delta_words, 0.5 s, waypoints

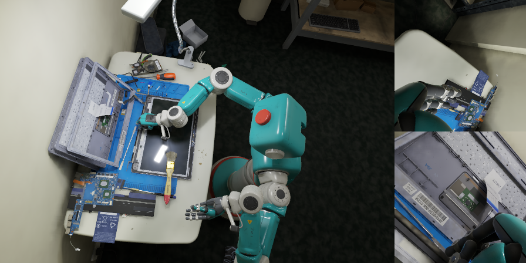R -111 835 339, -44 89 -11, -89 -42 16, 0, tips 14 29 53, 11 31 82, 4 28 49, -7 27 44, -15 25 40. L 65 659 33, -99 -10 0, 10 -96 26, 63, tips 10 8 81, 14 -69 82, 3 -70 83, -8 -70 80, -19 -69 68. Camera 862, 11 92 37, 99 -12 0

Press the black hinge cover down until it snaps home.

R down 8 away 1t500500500i500500500m500500500r500500500l500500500
